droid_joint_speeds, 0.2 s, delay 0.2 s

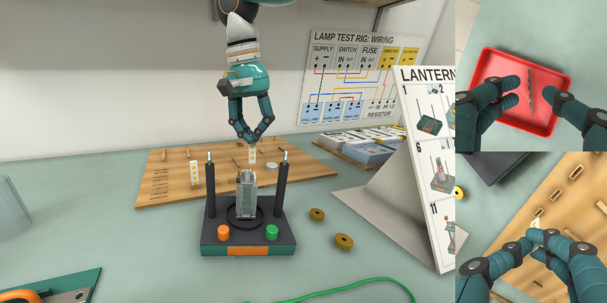R joints 103 43 -101 73 103 -79 5, 547 -183 947, -1 -17 -98, 74 66 -12, 0, tips 0 -6 144, 12 2 145, -12 5 146. L joints 55 100 -69 119 -109 52 -29, 403 452 891, 33 10 -94, 29 -96 0, 24, tips 0 21 145, 12 -20 146, -12 -21 147. Torso joints 486. Base. Head -16 24. Camera 197 -25 1077, 88 -25 -41, -27 -96 0

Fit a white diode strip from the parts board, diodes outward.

[0.00, 0.00, 0.00, 0.00, 0.00, 0.00, 0.00, 1.00, 0.000, 0.000, 0.000, 0.000, 0.000, 0.000, 0.000, 0.000, 0.000, 0.00, 0.01, 0.00, 0.01, 0.00, 0.00, 0.00, 0.81, 0.000, 0.000, 0.000, 0.000, 0.000, 0.000, 0.000, 0.000, 0.000, 0.000, 0.000, 0.000, 0.00, 0.00, 0.00]
